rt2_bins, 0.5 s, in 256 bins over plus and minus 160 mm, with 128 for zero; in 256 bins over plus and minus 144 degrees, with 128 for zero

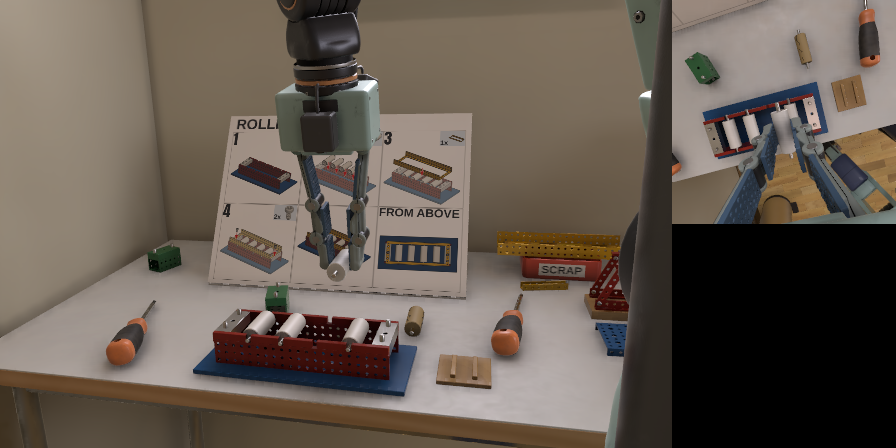R 415 142 147, 13 -8 -99, -45 -89 1, 21. Base. Camera -208 274 347, 95 -19 -26, -21 -98 -3

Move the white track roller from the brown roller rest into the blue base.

0 134 143 76 128 128 127 233 128 128 128
